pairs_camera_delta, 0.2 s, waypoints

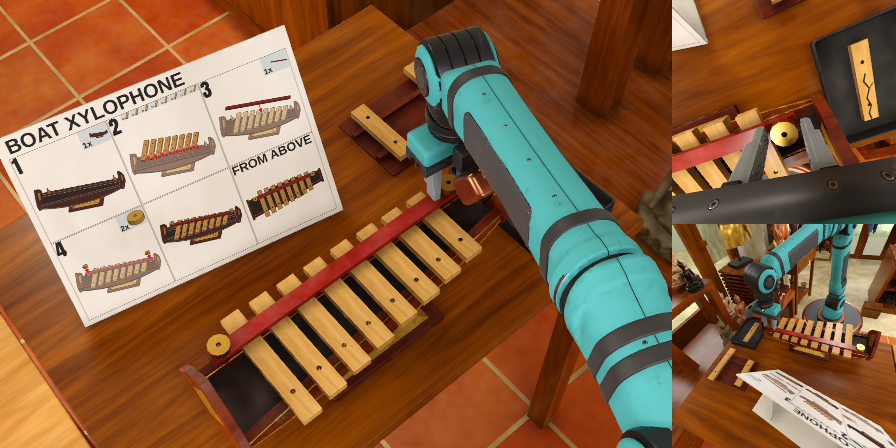R 155 -57 1245, 6 56 82, 86 -45 25, 38. Camera 1140, -5 -56 -82

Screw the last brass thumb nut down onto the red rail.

position x=+0 y=+0 z=+2 rotation rx=-0.5 ry=-8.7 rz=-12.2
